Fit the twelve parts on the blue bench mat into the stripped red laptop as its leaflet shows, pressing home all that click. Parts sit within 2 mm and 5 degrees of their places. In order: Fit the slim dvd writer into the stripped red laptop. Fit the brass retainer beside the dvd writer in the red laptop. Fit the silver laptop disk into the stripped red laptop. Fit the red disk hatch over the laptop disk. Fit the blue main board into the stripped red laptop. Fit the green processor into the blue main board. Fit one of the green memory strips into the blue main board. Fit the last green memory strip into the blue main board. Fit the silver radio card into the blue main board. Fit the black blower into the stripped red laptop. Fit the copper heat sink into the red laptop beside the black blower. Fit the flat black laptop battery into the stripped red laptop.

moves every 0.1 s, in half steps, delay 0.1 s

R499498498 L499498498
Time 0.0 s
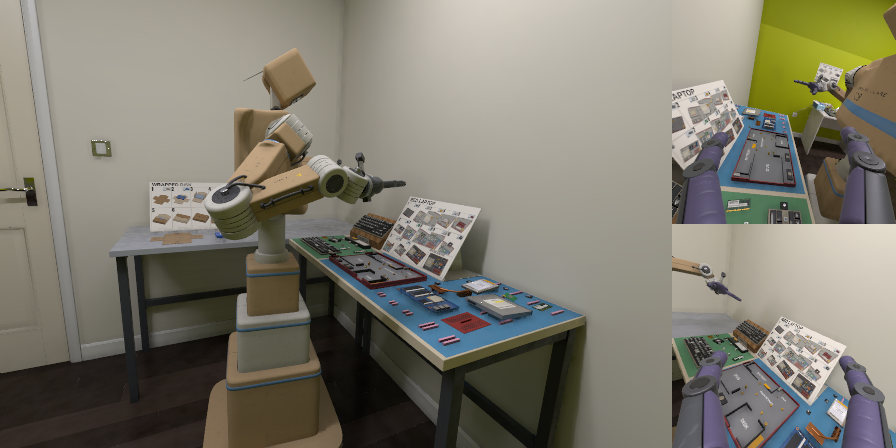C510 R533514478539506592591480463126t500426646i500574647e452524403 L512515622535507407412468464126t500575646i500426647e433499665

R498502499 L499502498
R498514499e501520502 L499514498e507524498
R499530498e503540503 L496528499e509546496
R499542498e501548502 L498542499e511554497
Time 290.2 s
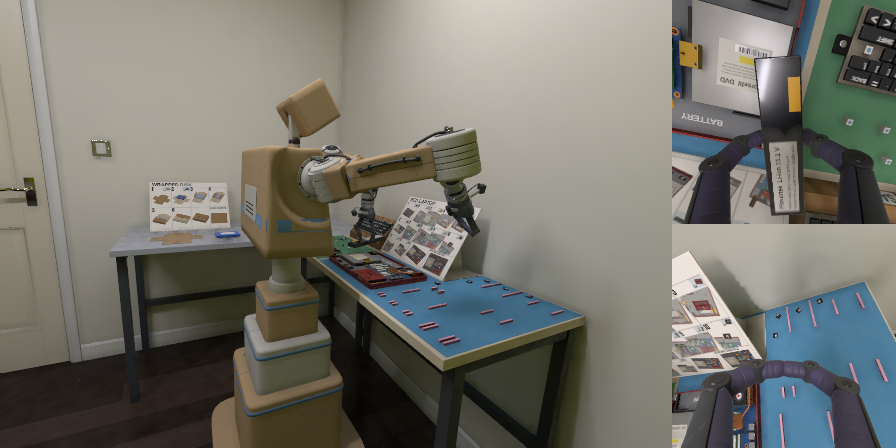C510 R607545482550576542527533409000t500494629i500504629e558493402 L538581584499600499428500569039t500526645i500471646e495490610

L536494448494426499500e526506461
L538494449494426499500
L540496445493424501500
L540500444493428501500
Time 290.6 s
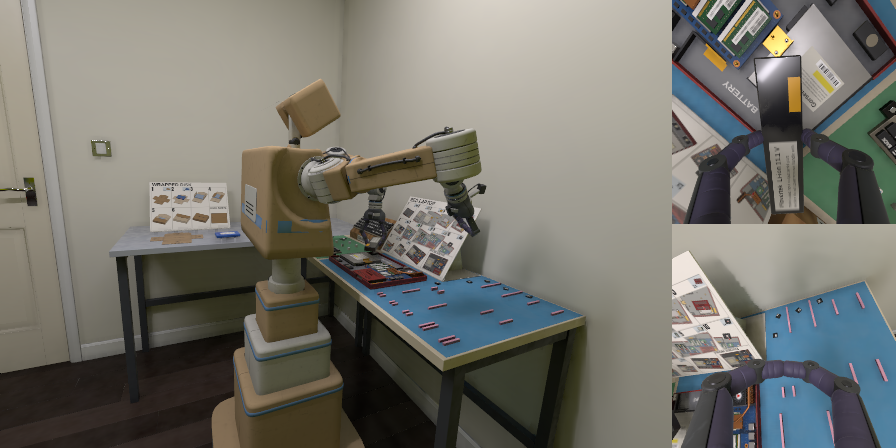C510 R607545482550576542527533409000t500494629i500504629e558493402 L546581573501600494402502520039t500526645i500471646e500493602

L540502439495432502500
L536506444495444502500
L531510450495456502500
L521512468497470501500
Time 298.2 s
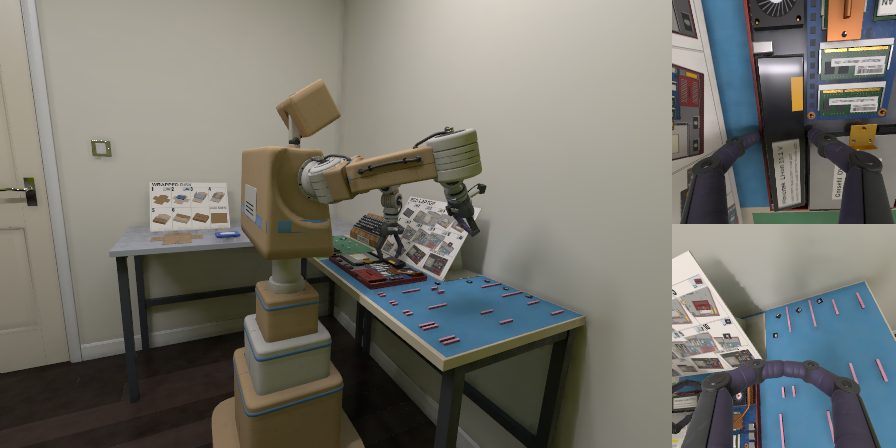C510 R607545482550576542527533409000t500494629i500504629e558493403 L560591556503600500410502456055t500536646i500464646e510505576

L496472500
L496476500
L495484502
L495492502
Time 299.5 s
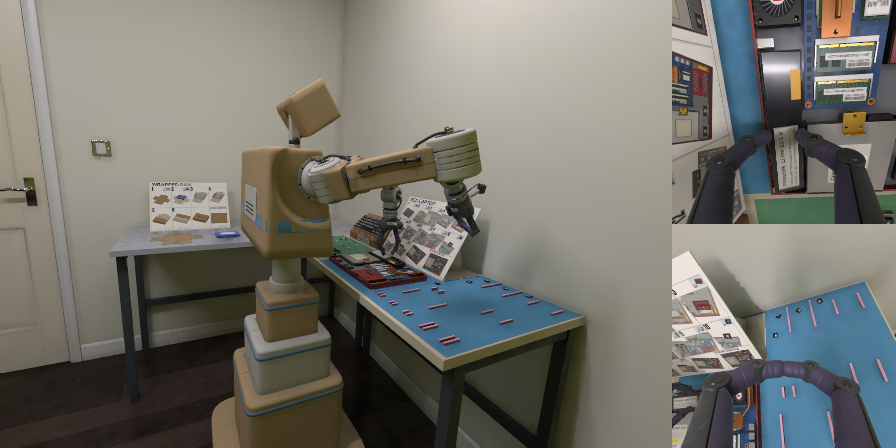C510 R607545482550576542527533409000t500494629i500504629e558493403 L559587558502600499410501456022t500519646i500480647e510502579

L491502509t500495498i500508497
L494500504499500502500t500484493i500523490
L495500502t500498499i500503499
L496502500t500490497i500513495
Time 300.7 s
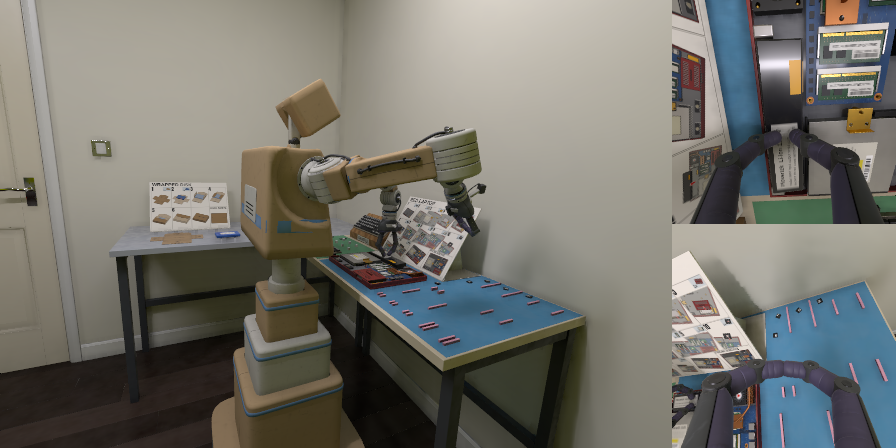C510 R607545482550576542527533409000t500494629i500504629e558493403 L559589560501600499410501456008t500514645i500490644e510504580

L495508498i500490504
L496508498t500504501i500490504
L496508498t500504502i500490504
L495510498t500505502e499502497
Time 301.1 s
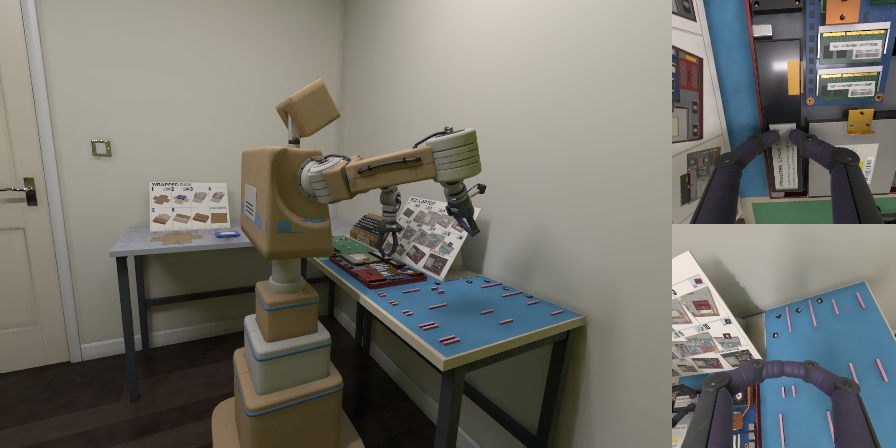C510 R607545482550576542527533409000t500494629i500504629e558493403 L559590560501600499410501456010t500514645i500487646e510504579

L495510498498500499500i500490504e500504500
L496498500t500506503i500489504e503506499
Le502508496
Lt500502501
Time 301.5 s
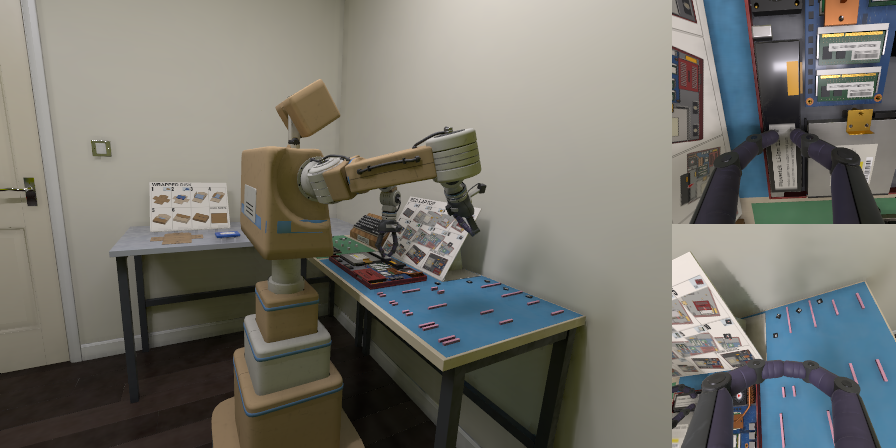C510 R607545482550575542527533409000t500494629i500504629e558492403 L559589560501600499410501456016t500517647i500485647e510504580

Lt500499500
hold
Lt500499499i500494501
Rt500513492i500478485 L496496500t500511499i500482500
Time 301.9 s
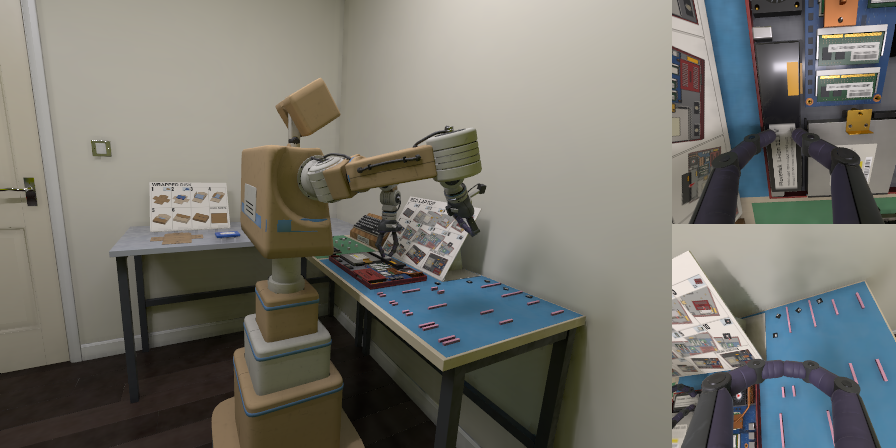C510 R607545482550576542527533409000t500494629i500504629e558492403 L559589560501600499410501456018t500517647i500483648e510504580

Rt500495508i500499505 L496486498t500526498i500467498
Rt500469516i500530516 L496466505501500498500t500531499i500461496e497472503
Rt500462515i500543515 L492444514501502494500t500520499i500481498e488448521
Rt500467508i500539510 L484436541503504488500t500508500i500496500e477440557
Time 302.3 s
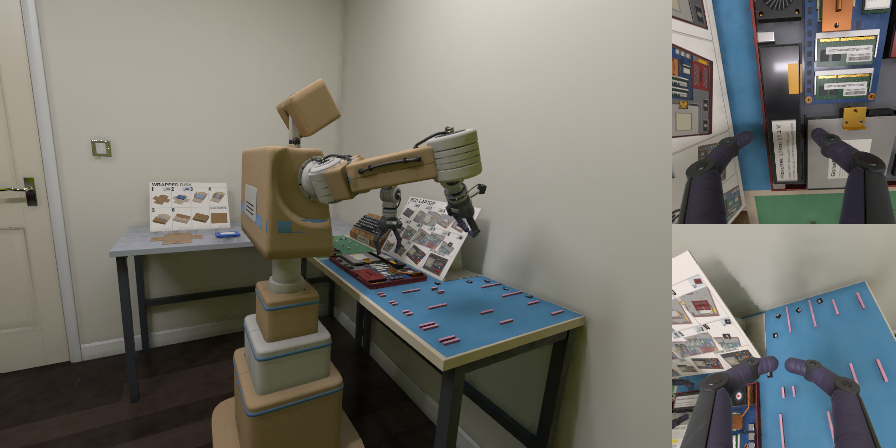C510 R607545482550576542527533409023t500477642i500517641e558493403 L559585560502600499410502456077t500544646i500450646e509501581

L474436574504506482500i500505501e458446599
L466442596505510474500e439458622
L463442604507512470500e422462621
Rt500499500 L459442607510512467500
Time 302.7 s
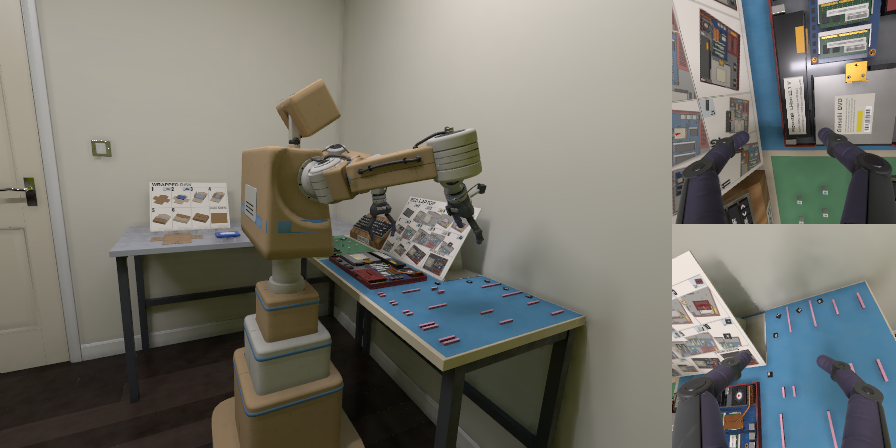C510 R607545482550576542527533409077t500453646i500547647e558493403 L554572577519598502409519462079t500548646i500452647e500489601

Rt500499500 L461444607511512465500
L460448609513512466500
L457452610512512468500
L457454606511510470500
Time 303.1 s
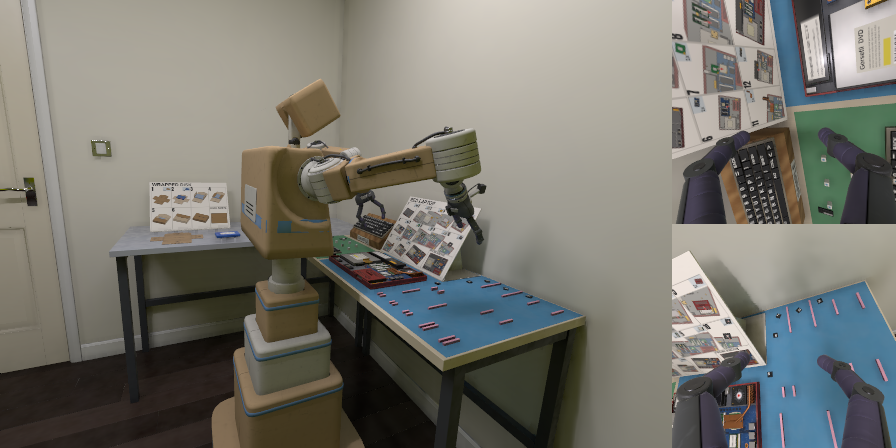C510 R607545482550575542527533409078t500452646i500547647e558493402 L547560600544589508415544473079t500548646i500452647e477485625

L458456599512508473500
L464464585510506478500
L474472567507504484500
L484480545505502489500
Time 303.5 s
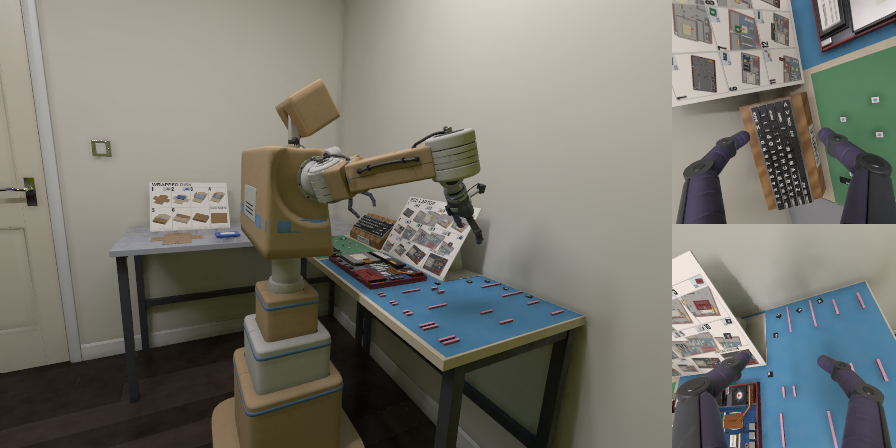C510 R607545482550575542527533409078t500452646i500547647e558493402 L540551620561579511423562481079t500548646i500452647e451490637

L491484529
L495490515503500499500
L496494505
hold
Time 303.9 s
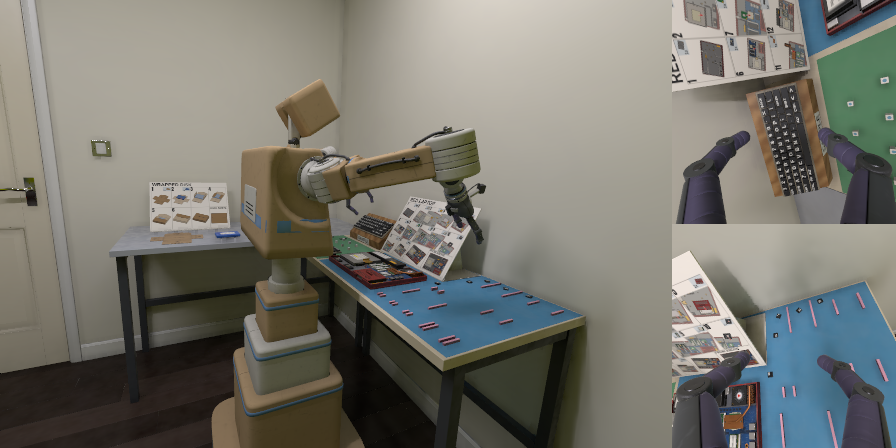C510 R607545482550576542527532409078t500452646i500547647e558493403 L538548626564576512425565484079t500548646i500452647e444493639

hold
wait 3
L501498498
L502498496
hold
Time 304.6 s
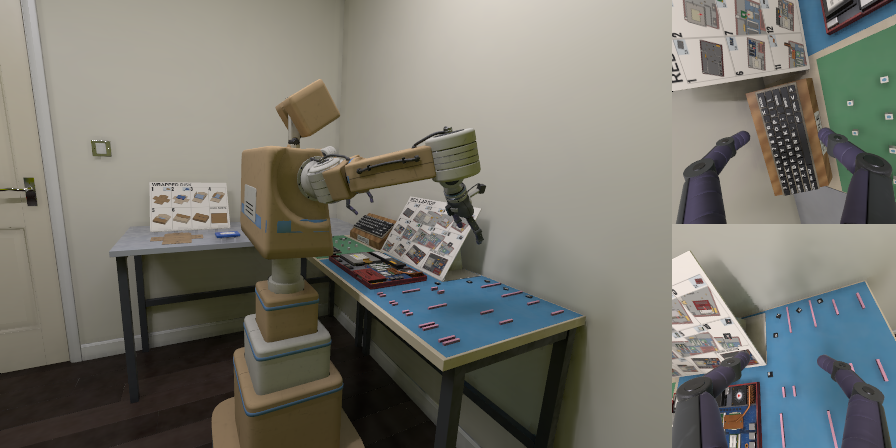C510 R607545482550576542527532409078t500452646i500547647e558493403 L538548626563576512425565484079t500548646i500452647e444493639

hold
hold
hold
hold
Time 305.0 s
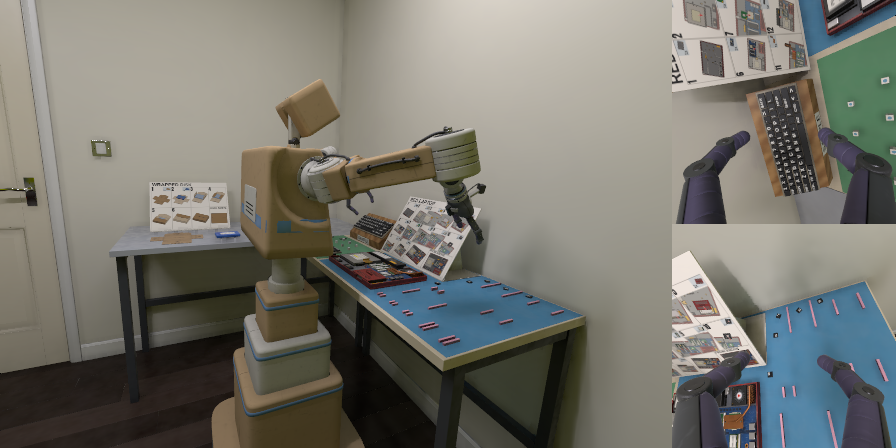C510 R607545482550576542527532409078t500452646i500547647e558493403 L539548626563576512425565484079t500548646i500452647e444493639

hold
hold
hold
hold
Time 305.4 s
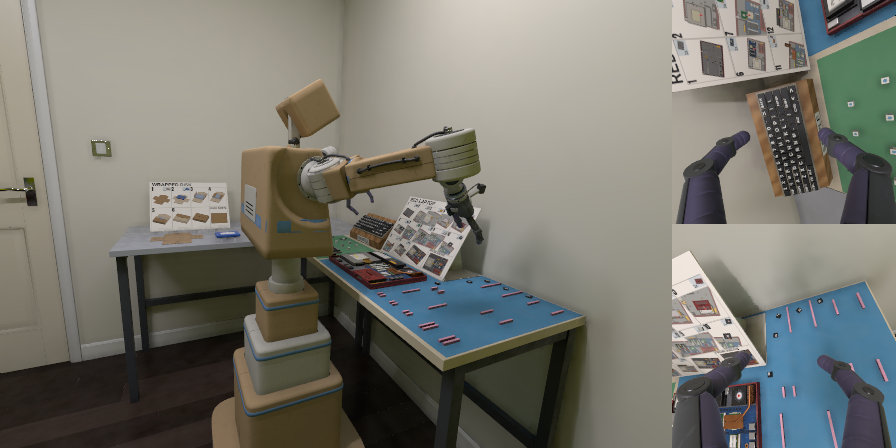C510 R607545482550576542527532409078t500452646i500547647e558493403 L539548626563576512425565484079t500548646i500452647e444493639

done
